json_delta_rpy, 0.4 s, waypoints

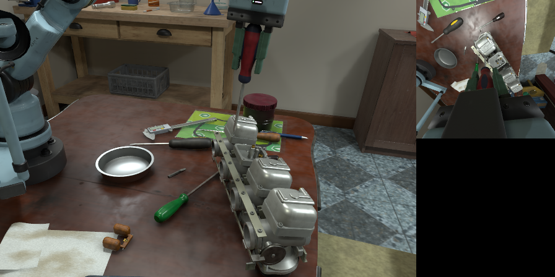R 395 -283 268, -13 0 -99, 67 -73 -9, 32. Camera 26 -741 424, 47 74 -48, 85 -52 3

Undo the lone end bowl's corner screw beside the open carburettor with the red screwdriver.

{"arm": {"position": {"x": -0.9, "y": -0.9, "z": 0.7}, "rotation": {"roll": -6.0, "pitch": -2.4, "yaw": -55.0}, "grip": 0.23}}
